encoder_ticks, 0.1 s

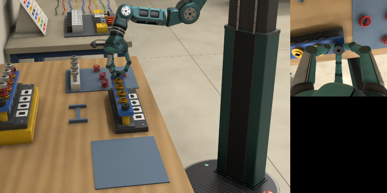R joints 35 25 74 30 -73 129, 508 -235 947, -1 0 -100, -97 -24 1, 26, tips 0 -22 151, 19 11 151, -17 10 151. Torso joints 832. Base. Camera 1711 1140 1627, -65 -65 -40, -71 71 -1
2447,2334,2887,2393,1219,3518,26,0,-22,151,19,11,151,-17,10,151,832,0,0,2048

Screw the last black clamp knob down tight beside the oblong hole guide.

2410,2293,2953,2211,1327,3843,11,0,-13,148,9,4,146,-7,4,146,832,0,0,2048
